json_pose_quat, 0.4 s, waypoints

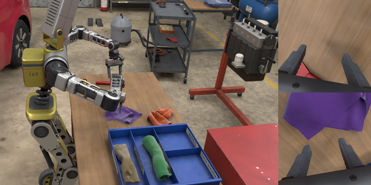R 376 -99 81, 0 -1 -100, 92 -40 0, 53. L 430 238 145, 5 -17 -98, -97 -26 -1, 70. Base. Camera 67 -1705 1130, 24 84 -49, 97 -23 7
{"right": {"position": [0.376, -0.099, 0.081], "rotation": [0.002, 0.837, 0.547, -0.002], "gripper": 0.053}, "left": {"position": [0.430, 0.238, 0.145], "rotation": [0.053, 0.789, -0.608, 0.073], "gripper": 0.070}, "base": [0.000, 0.000, 0.000]}

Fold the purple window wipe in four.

{"right": {"position": [0.358, -0.091, 0.041], "rotation": [0.003, 0.731, 0.682, 0.001], "gripper": 0.034}}
